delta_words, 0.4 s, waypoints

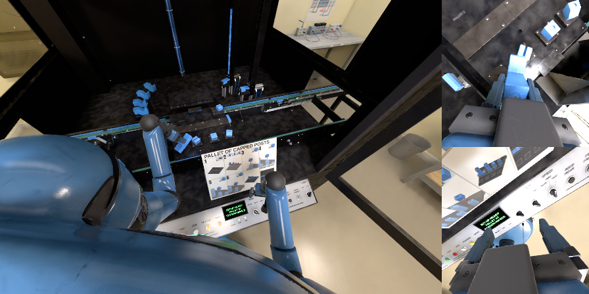R 203 741 250, 1 100 9, 99 0 -12, 94. L -219 612 516, 28 88 38, 81 -1 -59, 42. Base. Head 22 53. Camera 876, 0 80 60, 100 0 0

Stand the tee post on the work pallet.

R right 0 L left 31 down 8 away 127 tipnear 7 cw 25 tipleft 9 close 10 B500500500
